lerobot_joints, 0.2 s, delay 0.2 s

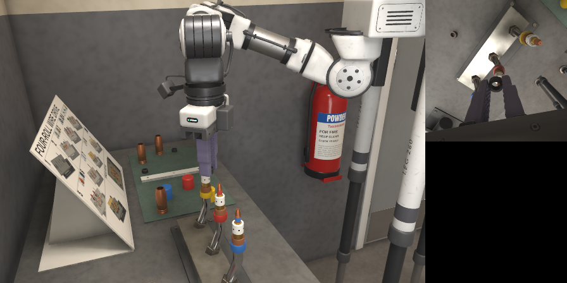R joints 13 110 -85 108 -69 88 113, 576 318 219, 0 -1 -100, -31 -95 1, 18. Torso joints 659. Base. Camera 534 868 494, 5 -92 -38, -100 -5 -3
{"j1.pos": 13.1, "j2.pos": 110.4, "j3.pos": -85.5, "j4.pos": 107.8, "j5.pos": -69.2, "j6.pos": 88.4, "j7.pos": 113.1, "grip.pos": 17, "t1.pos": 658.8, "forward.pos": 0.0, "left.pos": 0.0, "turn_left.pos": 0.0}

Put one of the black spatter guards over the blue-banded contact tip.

{"j1.pos": -0.6, "j2.pos": 107.7, "j3.pos": -85.3, "j4.pos": 102.1, "j5.pos": -71.6, "j6.pos": 90.9, "j7.pos": 121.6, "grip.pos": 10, "t1.pos": 657.6, "forward.pos": 0.0, "left.pos": 0.0, "turn_left.pos": 0.0}
